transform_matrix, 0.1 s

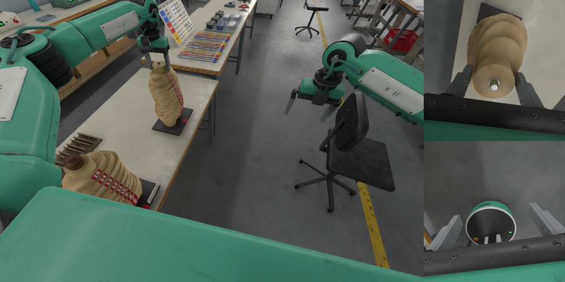R 611 -209 1054, 0 0 -100, -9 -100 0, 110. L 760 395 1073, 0 1 -100, -7 100 1, 69. Base. Camera 129 17 1457, 59 13 -80, 22 -98 0
right matrix: 0.996 -0.085 -0.003 0.611 -0.085 -0.996 0.005 -0.209 -0.003 -0.004 -1.000 1.054; gripper: 0.110
left matrix: -0.997 -0.073 0.003 0.760 -0.072 0.997 0.009 0.395 -0.004 0.009 -1.000 1.073; gripper: 0.069
base: 0.000 0.000 0.000

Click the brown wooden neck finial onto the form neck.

right matrix: 0.996 -0.085 -0.003 0.611 -0.085 -0.996 0.005 -0.209 -0.003 -0.005 -1.000 1.054
left matrix: -0.997 -0.072 0.004 0.760 -0.072 0.997 0.009 0.395 -0.004 0.009 -1.000 1.091
